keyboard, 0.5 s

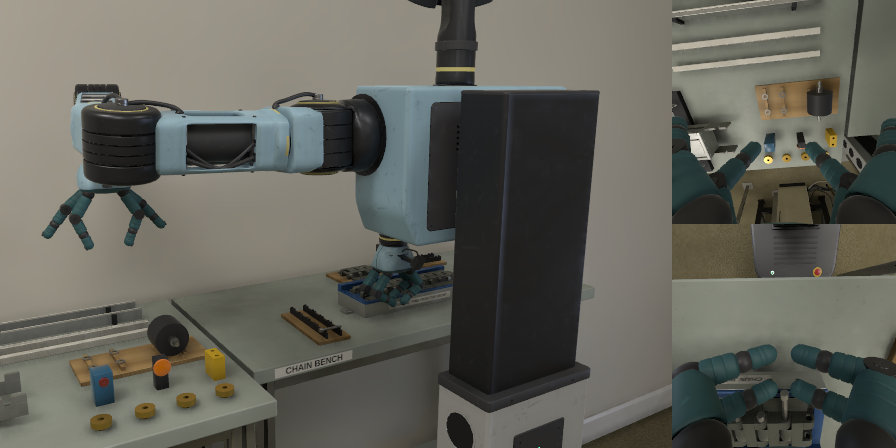R 119 456 1270, 1 100 0, -85 0 -52, 10, tips 19 -13 109, 19 13 109, -19 14 109, -19 -14 109. L -384 263 1068, 0 100 0, 90 0 43, 112, tips 19 92 115, 19 -92 115, -19 -32 131, -19 31 132. Base. Camera 483, 0 22 98, 100 -1 0

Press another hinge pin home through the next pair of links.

R> a2 f5 w4 x10 thumb 0 3 0 index 0 -3 0 middle 0 -3 0 ring 0 3 0
